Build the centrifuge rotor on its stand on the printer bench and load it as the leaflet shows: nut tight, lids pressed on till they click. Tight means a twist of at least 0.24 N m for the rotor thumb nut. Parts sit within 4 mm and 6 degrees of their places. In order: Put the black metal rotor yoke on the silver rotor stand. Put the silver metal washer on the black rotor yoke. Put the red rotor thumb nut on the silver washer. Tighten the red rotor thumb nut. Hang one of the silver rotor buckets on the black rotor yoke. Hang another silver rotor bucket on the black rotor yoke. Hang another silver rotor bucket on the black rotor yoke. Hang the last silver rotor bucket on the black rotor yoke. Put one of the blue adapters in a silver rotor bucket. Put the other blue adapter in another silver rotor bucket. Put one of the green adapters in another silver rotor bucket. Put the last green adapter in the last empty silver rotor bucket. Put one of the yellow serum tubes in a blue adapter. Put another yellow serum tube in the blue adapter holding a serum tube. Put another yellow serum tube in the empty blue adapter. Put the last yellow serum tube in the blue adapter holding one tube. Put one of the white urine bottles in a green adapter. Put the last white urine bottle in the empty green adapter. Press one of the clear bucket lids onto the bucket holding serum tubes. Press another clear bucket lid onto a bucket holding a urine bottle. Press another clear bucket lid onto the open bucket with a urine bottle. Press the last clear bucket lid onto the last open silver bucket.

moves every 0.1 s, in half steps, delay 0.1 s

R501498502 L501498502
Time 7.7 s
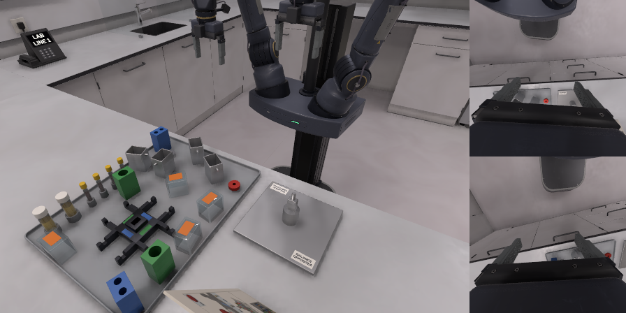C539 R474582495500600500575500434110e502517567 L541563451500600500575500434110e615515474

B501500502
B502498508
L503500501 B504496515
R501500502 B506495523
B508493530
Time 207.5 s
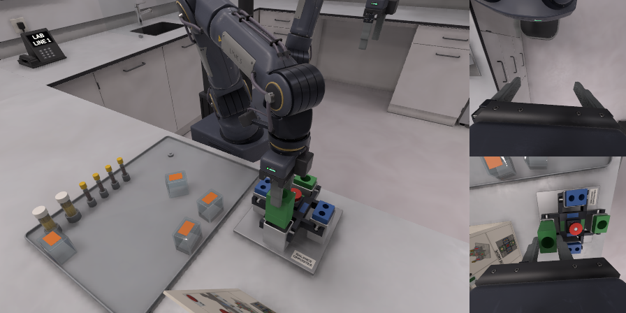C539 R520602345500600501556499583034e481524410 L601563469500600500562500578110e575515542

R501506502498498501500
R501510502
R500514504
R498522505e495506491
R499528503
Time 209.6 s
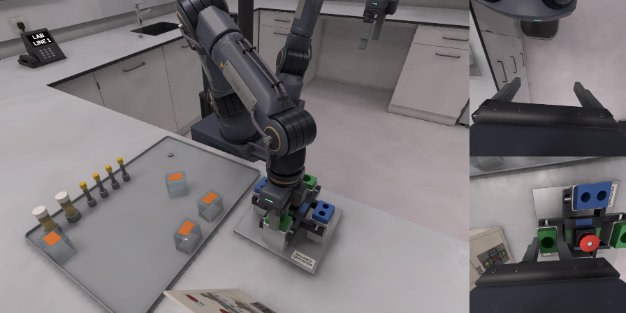C539 R520621345500600500555500583035e481527404 L601563469500600500562500578110e575515542

hold
R499488503
R499470503
R494444507500506500493
R483422513500516500500
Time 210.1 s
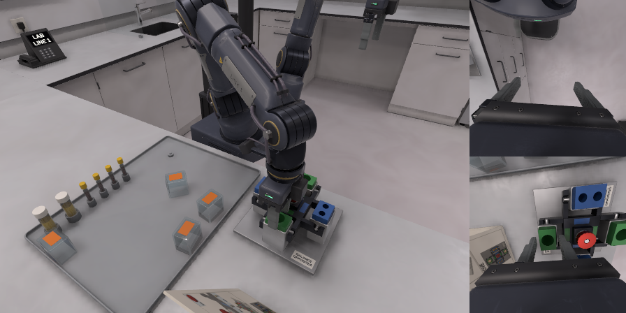C539 R519615345500600500557500582038e481526407 L601563469500600500562500578110e575515542

R461422523500524500493
R435448537500526500500
R415474546500524500500
R406498552503522501500
R404510552503522501500
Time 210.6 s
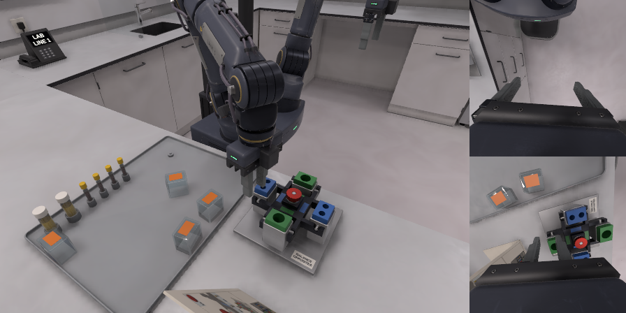C539 R504603353501600499572500569031e476520421 L601563469500600500562500578110e575515542

R402514553500522500500
R402514553500520500503
R402514553500520500500
R400514554500520500500
R403512555501520502500
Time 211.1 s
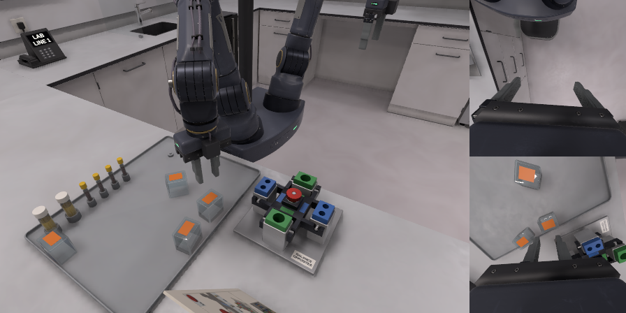C539 R475608369501600500585499552034e474515440 L601563469500600500562500578110e575515542

R405512554501522502495
R403512555500522500500
R404512552500520500500
R402514553501520502505
R402514553501520502500e512498487
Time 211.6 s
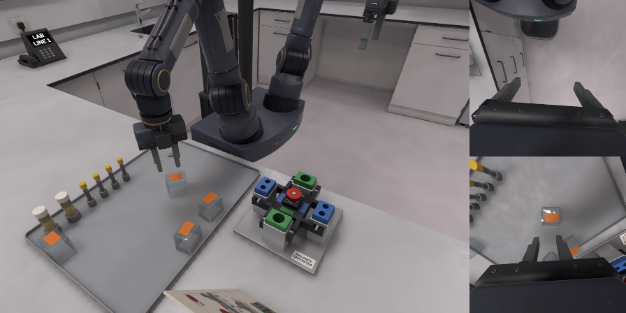C539 R448611383501600500594499534029e477514445 L601563469500600500562500578110e575515542

R404514551501520502500
R402514551501522502500
R405514554500520500500
R409512553500520500500
R417510546501518502500
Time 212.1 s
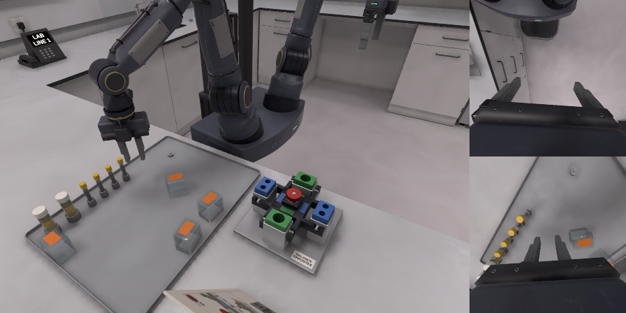C539 R422615398501600500599499515029e477515435 L601563469500600500562500578110e575515542

R438508534501514502500
R456506525501510502500
R476504515
R489500506498502501500
hold
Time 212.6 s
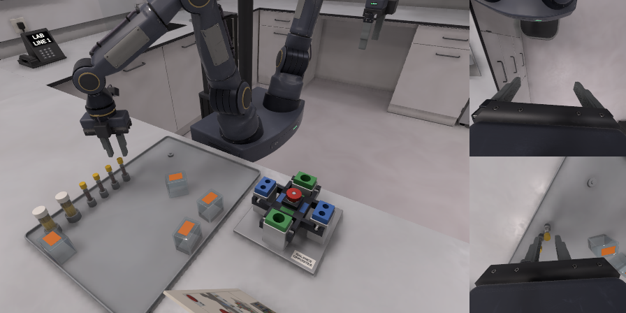C539 R412617403500600500600500507029e474517428 L601563469500600500562500578110e575515542

R501498502500500500500
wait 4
R501500502
hold
hold
hold
R500510500
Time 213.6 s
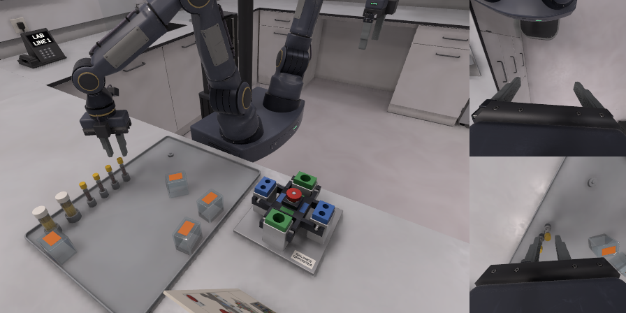C539 R412617403500600500600500507029e474518428 L601563469500600500562500578110e575515542

R500520500
R500526500
R501526502
R501522502
R501514502
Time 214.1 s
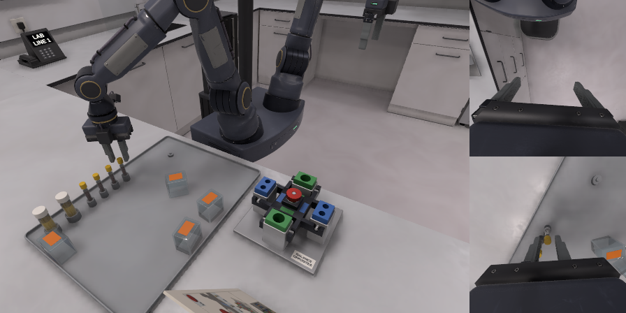C539 R412623403500600500600500507029e472519424 L601563469500600500562500578110e575515542

R500508500
hold
hold
R501498502500500500495
hold
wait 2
